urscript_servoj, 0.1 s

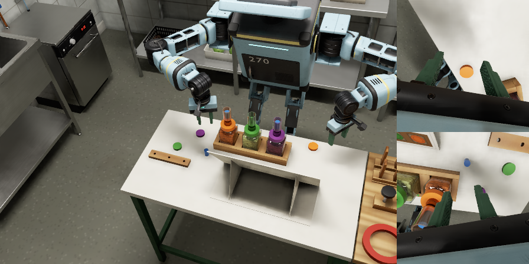R joints 117 39 -90 104 95 -93 42, 483 -176 221, -1 0 -100, 38 -93 0, 38. L joints 111 81 -101 132 -98 82 -74, 343 353 124, 0 0 -100, 80 -60 0, 62. Torso joints 449. Base. Camera 1487 336 1410, -59 -32 -74, -37 92 -11
servoj([2.0394, 0.6872, -1.5646, 1.8076, 1.6635, -1.6181, 0.7355]) # right
rq_move(167) # right
servoj([1.9404, 1.4056, -1.7632, 2.3099, -1.7060, 1.4228, -1.2958]) # left
rq_move(111) # left
set_torso([0.449])
set_base([0.000, 0.000, 0.0000])

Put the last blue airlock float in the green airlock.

servoj([1.9559, 0.6915, -1.6161, 1.7864, 1.5711, -1.5343, 0.8202]) # right
rq_move(163) # right
set_base([0.000, 0.000, -0.0001])
